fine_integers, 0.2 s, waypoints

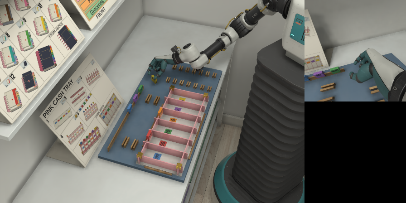R 418 -511 80, 71 5 -70, 9 -100 3, 16, tips 15 25 124, 15 69 125, 6 43 74, -10 40 66, -21 39 59. Base. Camera 1215 637 1261, -41 -59 -70, -81 58 -2
41849,-51053,8032,-28863,-1442,-12054,1630,1501,2478,12387,1508,6873,12509,634,4344,7382,-959,4039,6576,-2133,3896,5933,0,0,0

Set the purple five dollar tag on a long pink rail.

44465,-49985,8245,-29592,-2820,-9933,1271,1502,2696,12412,1471,6496,12543,633,4342,7502,-1059,4038,6594,-2129,3909,5920,3,7,0
